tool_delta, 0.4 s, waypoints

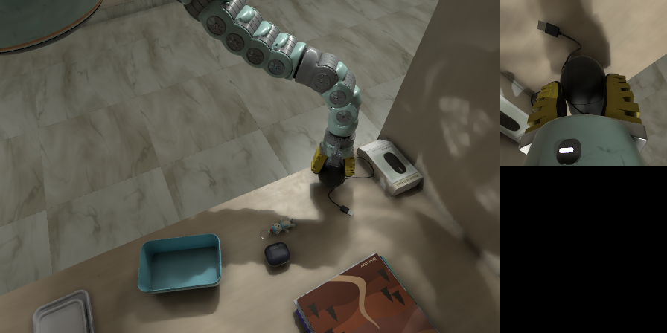R 180 696 460, -3 98 -21, -99 1 14, 56. Camera 747, -4 83 56, 100 4 0

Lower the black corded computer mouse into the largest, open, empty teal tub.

R503500478500500500491
